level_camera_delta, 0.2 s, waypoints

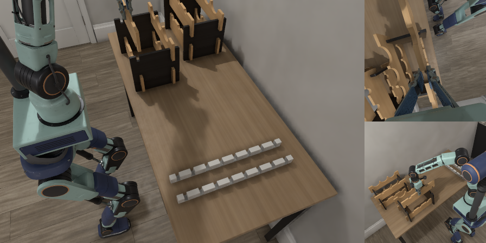R -223 586 991, 0 100 -1, -93 0 -36, 11. Base. Camera 1642, 1 80 60, 100 -1 0

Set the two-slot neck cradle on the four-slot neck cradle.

R487518516501500500489 B500500500
